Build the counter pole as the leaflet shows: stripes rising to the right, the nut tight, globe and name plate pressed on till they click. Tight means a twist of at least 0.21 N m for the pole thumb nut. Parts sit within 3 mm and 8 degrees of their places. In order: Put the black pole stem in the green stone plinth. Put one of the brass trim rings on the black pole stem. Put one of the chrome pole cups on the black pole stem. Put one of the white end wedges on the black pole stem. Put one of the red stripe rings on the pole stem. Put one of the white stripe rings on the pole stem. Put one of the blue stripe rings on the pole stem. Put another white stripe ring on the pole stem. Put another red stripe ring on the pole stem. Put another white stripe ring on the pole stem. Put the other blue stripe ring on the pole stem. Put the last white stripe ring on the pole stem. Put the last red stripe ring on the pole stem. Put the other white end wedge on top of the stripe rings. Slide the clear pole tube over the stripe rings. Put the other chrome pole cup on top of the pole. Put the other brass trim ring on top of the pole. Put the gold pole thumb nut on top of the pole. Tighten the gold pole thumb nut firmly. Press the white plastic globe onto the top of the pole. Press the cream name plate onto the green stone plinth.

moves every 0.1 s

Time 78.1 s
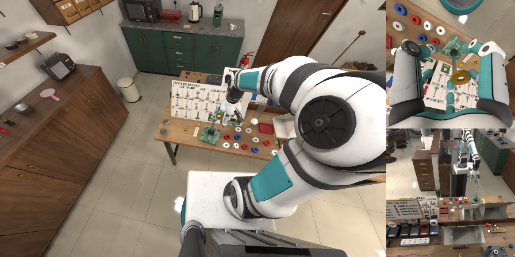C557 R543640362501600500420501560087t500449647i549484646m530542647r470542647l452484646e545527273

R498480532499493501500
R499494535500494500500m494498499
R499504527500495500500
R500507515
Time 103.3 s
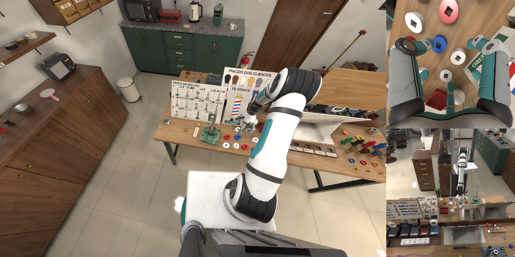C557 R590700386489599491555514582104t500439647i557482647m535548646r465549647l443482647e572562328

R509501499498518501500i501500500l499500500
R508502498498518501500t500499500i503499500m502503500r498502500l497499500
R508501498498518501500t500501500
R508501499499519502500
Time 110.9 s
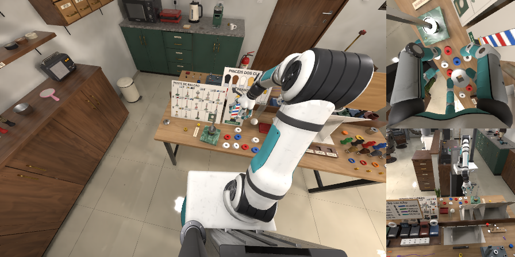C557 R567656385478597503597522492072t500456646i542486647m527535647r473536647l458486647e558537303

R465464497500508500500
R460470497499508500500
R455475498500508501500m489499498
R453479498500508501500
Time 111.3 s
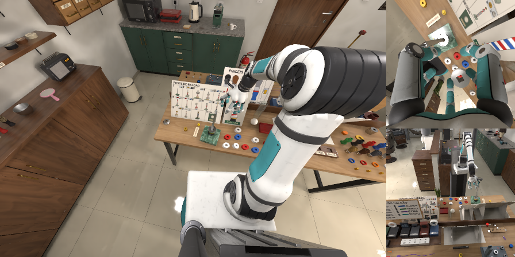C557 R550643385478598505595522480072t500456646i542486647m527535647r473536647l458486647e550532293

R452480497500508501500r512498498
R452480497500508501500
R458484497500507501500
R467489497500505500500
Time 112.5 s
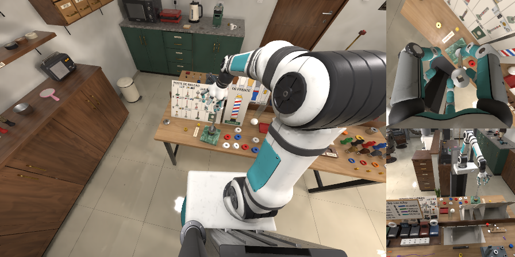C557 R524636384479597508591523466072t500456646i542486647m527536647r473536647l458486647e544530287

Rr514498497
hold
hold
hold
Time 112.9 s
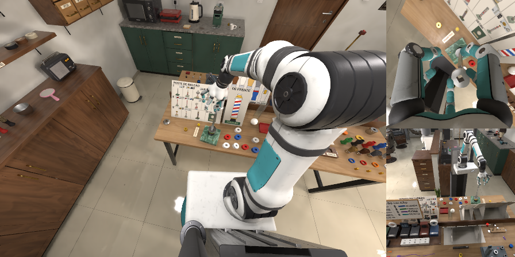C557 R524636384479597508591523466073t500456646i542486647m527536647r474536647l458486647e544530287

hold
R502499498m486498498
R503499498m486498497r514498497
hold
hold
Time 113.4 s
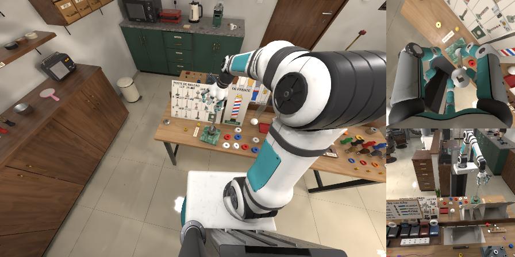C557 R525636384479597508591523466072t500456646i542486647m527536647r474536647l458486647e544530287

hold
R501502499500500499500r515498497
R500507500500499498500m485498497
R500514500500499497500
R501520500500500497500
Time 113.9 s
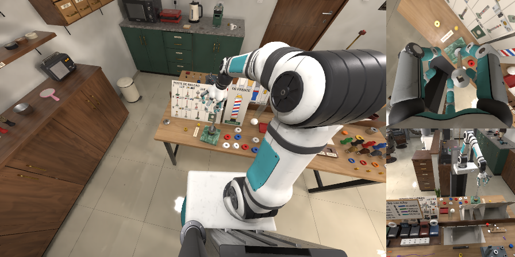C557 R524640384481598508592520466072t500456646i542486647m527536647r474536647l458486647e544531289

R501524499500500498500
R500526499
R500524499500500498500
R500522499499500496500
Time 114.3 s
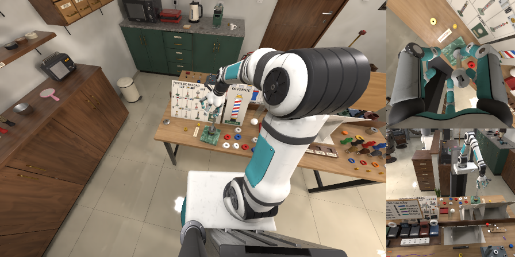C557 R524651384484598507593517466072t500456646i542486647m526536647r473536647l458486647e543533295

R500519499498500492500m485497497r516498497
R500516500496500488500m484497497
R499514500495500485500
R499513500495500484500
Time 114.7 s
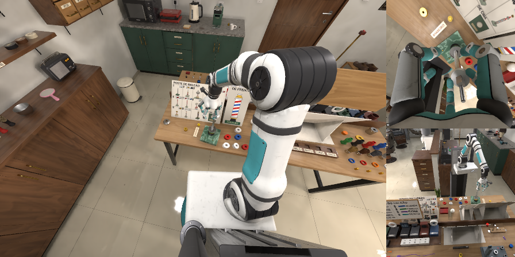C557 R524658384500600502594500466072t500456646i542486647m526535647r473535647l458486647e539536302

R500514500495500485500
R500518500495500486500
R500526499497500490500r517499497
R501533499498500494500
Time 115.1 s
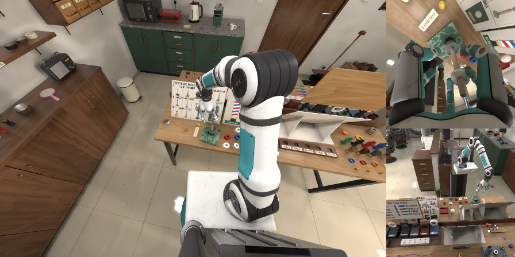C557 R524667384520598495592479466072t500456646i542486647m526535647r473535647l458486647e533542311

R502537499
R502540498500500499500m484499496
R501541498
R501540498r518499497
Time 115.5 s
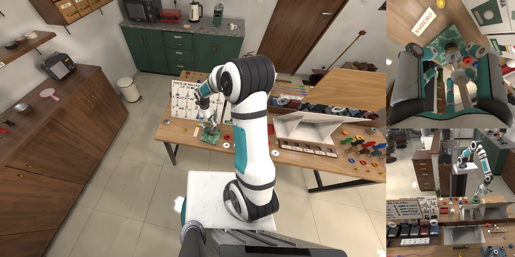C557 R524684384523597493591476466071t500456646i542486647m526535646r473535647l458486647e530550320

R501535498
R501528498r518500497
R501518498m484500497
R501509499t500498500i502499500m485501498r517501497l498500500
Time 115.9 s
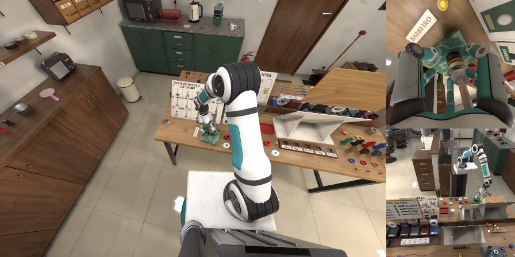C557 R524696384523597493591476466071t500456646i542486647m526535646r473535647l458486647e528556326

R498503500t500495500i505498500m488505498r515505497l495499500
R495502501t500491500i508497500m490509498r512509497l492497500
R494501501t500489500i510497500m493512498r509512498l490497500
R495500502t500489500i511497500m495513499r505513498l489496500
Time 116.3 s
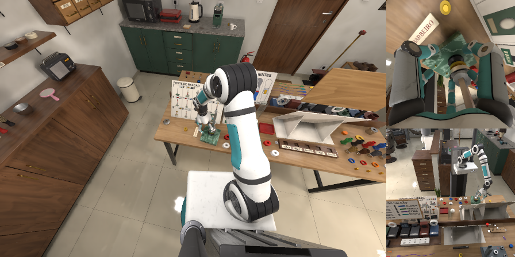C557 R522698385523597494591477466087t500448646i549484647m528543646r474543646l451484647e527557327

R496500501m497510499r504511499
R497499501t500501500i501500500m494505499r507506499l499500500
Rt500499500i501499500m498504500r504506499l499500500
Rt500496500i504499500m501505500r501507499l496499500
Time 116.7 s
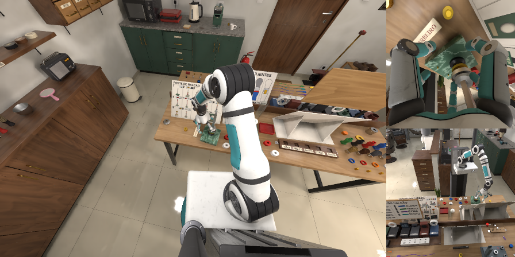C557 R520698385522597494591477466100t500443647i555482647m528552646r473552646l445482647e526558327

Rt500492500i507498500m504507500r497509500l493498500
R501499499m505507500r496508500
Rm505504500r495505500
Rm506497501r494498501
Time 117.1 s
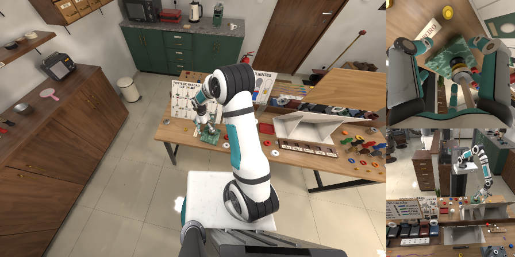C557 R520698385522597494591477466117t500436647i561480647m533558646r469560646l439481647e526558327

Rm505495501r494494501
Rt500498500i502499500m504496500r494494501l498499500
Rt500495500i505498500m504501500r494499500l495498500
Rm503502500r496501500
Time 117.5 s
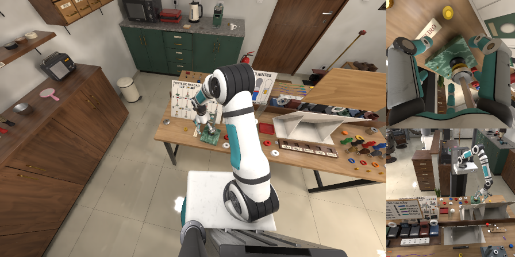C557 R520698385522597494591477466117t500433647i563480647m539554647r462555647l437480647e526558327

hold
hold
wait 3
R496495501
R490490503
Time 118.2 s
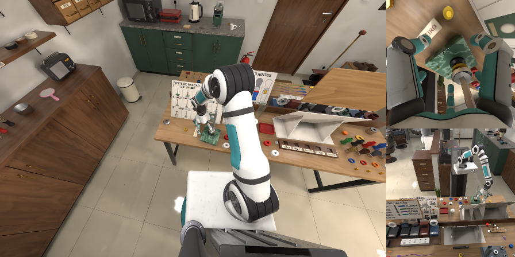C557 R520697386522597494591477466122t500431647i566479647m540556647r460556647l434479647e526558327

R483483507
R480478510500501501500t500502500i499500500m499499500r501498500l501500500
R488477516501503502500i498501500m499498500l502501500
R501478522501505503500t500504500i499500500m500499500l501500500
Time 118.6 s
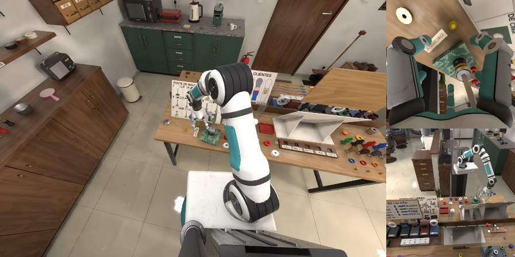C557 R513689391521598494591478464120t500432647i565479647m540555647r460555646l435479647e524557325

R517481529501507504500t500505500i496501500m498497500r502496500l503501500
R529484533502509505500t500503500i496501500m497496500r503496500l504501500
R536485534503510505500t500502500r503496500
R539485531503510505500t500503500i495502500m497496500r503496500l505502500
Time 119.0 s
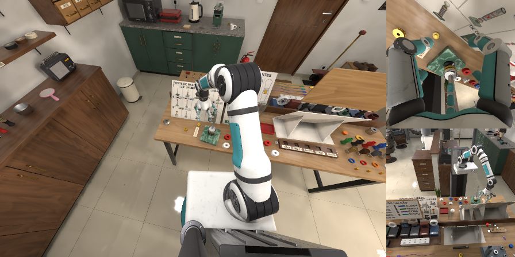C557 R522682404514599494587485453112t500436647i562480647m538552647r463551646l438480647e531558328

R542489520503510505500t500506500m497496500r503496500l507502500
R546493507503511505500t500509500i495502500m496495500r504495500l509503500
R550496495503511505500t500508500i493502500m495494500r503496500l510503500
R551498487504510505500t500508500i491503500m497495500r504495500l505502500
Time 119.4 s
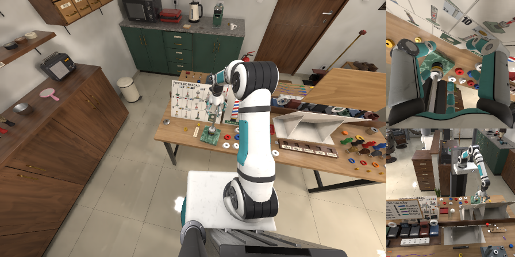C557 R541679409506600497579493439097t500444647i556482647m534547647r466546646l447483647e542557328

R547503481504509504500t500504500i489503500m497496500r503496500l505502500
R540508477503507503500t500505500i495502500m497495500r504495500l505502500
R529518471501504502500t500505500i495502500m497496500r503496500
R520526465500502501500t500505500i495502500m496495500r503495500l505502500
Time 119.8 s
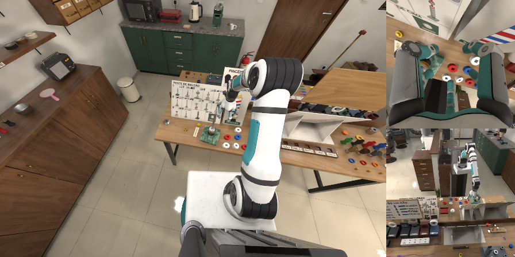C557 R558683400500600500573500431085t500451647i548485647m530541647r470541646l452485647e551552324

R513531460t500505500m497496500r503496500l505502500
R510532459t500505500i495502500m496495500r503495500l505501500
R509532460t500505500i495502500m497496500r503496500l506501500
R509530463t500505500i495502500m497496500r503496500l506502500
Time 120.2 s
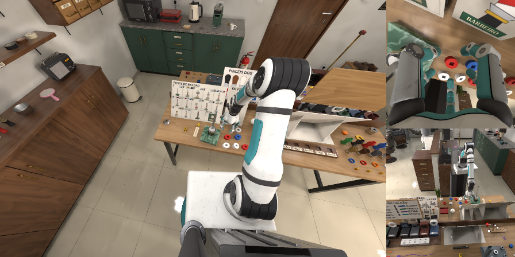C557 R563697383500600500572500431072t500457647i542487647m526536647r473536647l458486647e554552324

R507526471t500505500i495501500m497496500r503496500l506502500
R504521479i496501500m497496500r503496500
R502514489i497501499m499498499r501498499l503501499
R501507496t500505499i492502498m496494498r504494498l508502498
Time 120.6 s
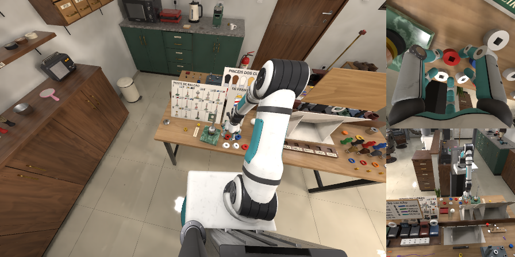C557 R564707374500600500572500431062t500462647i537488647m523532647r477532646l464488647e556555326

R501503499t500500501i499500500m499499500r501499500l500500499
Rt500499501
Rt500498500m501501501l497499501
hold
hold
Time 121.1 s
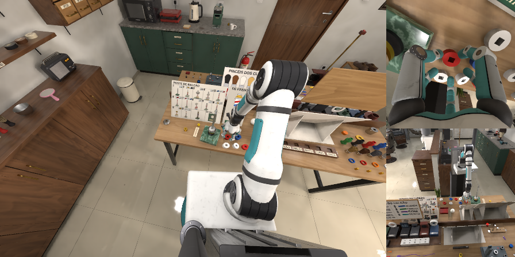C557 R565708374500600500572500431060t500462646i536488647m522531647r478531646l464488647e557555326

R500499499
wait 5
R500499500
hold
hold
hold
R500505499
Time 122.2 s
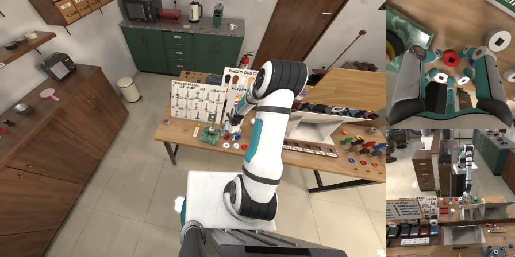C557 R564708374500600500572500431060t500462646i536488647m522531647r478531646l464488647e556555326

R500511499
R500517499
R501519499
R501516499
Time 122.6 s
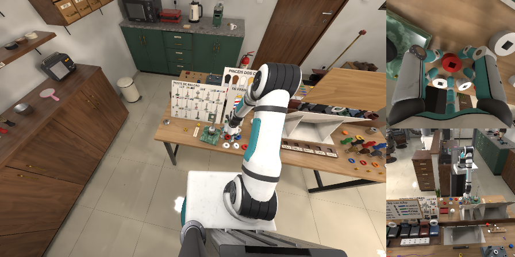C557 R564714374500600500572500431060t500462646i536488647m522531647r478531646l464488647e557560330

R501511499
R500505499
hold
Rt500503500i497501500m498497500r502498500l503501500
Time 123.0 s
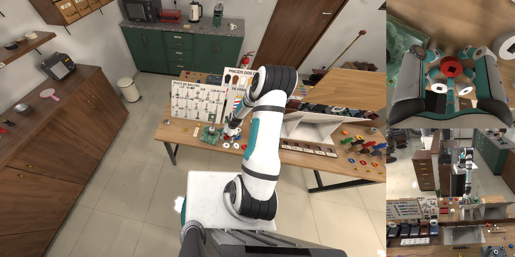C557 R564717374500600500572500431060t500462646i536488647m522531646r478531646l464488646e557562332

Rt500501500i498501500m499498500r501499500l502501500
Rt500505499i492503498m495493498r505493498l508503498
Rt500510497i485505495m491488495r509488495l515505495
Rt500513495i482506492m489485492r511485493l518506492
